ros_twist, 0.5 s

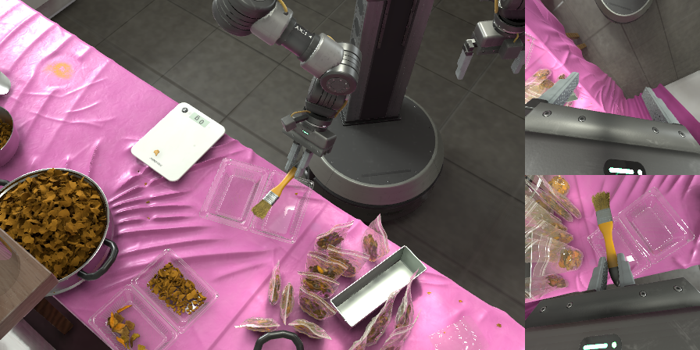R 519 -413 158, 38 -37 -85, -74 -67 -4, 18. L 458 0 369, 0 0 -100, 0 100 0, 110. Camera 1192 -551 1255, -52 5 -85, 12 99 -2

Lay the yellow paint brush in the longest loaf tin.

right_twist: {linear: {x: 0.171, y: 0.147, z: 0.052}, angular: {x: -0.02, y: -0.11, z: -0.15}}
right_gripper: {position: 0.000}
left_twist: {linear: {x: 0.000, y: 0.000, z: 0.000}, angular: {x: 0.00, y: 0.00, z: 0.00}}
left_gripper: {position: 0.110}
